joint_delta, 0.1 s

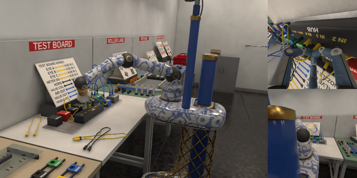R joints -31 68 25 54 -61 89 12, 583 252 96, 24 -64 -72, 68 65 -35, 1, tips 0 -8 134, 6 4 129, -6 8 135. Torso joints 589. Base. Camera -187 1570 597, 31 -92 -25, -94 -33 5

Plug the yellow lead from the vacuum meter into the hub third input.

R520477522530522472505499t500512492i493496494m514488487 B500500500
